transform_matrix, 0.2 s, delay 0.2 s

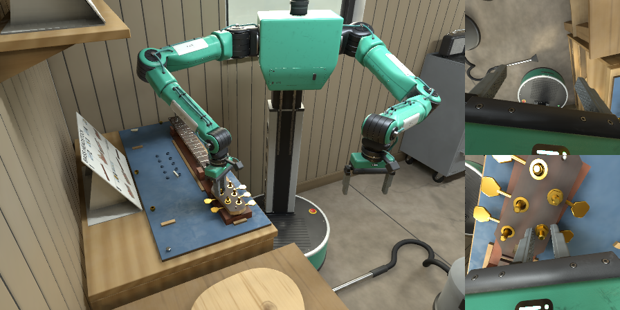R 547 -321 81, 0 0 -100, 86 -51 0, 26. L 702 130 197, 0 0 -100, 0 -100 0, 110. Base. Camera 1524 -257 833, -85 -1 -52, 0 100 -2
right matrix: 0.512 0.859 0.002 0.547 0.859 -0.512 0.005 -0.321 0.005 -0.001 -1.000 0.081; gripper: 0.026
left matrix: 1.000 0.001 -0.003 0.702 0.001 -1.000 0.001 0.130 -0.003 -0.001 -1.000 0.197; gripper: 0.110
base: 0.000 0.000 0.000

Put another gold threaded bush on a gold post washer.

right matrix: 0.533 0.846 0.006 0.547 0.846 -0.533 0.005 -0.329 0.008 0.002 -1.000 0.118
left matrix: 1.000 0.001 -0.001 0.702 0.001 -1.000 0.000 0.130 -0.001 0.000 -1.000 0.197
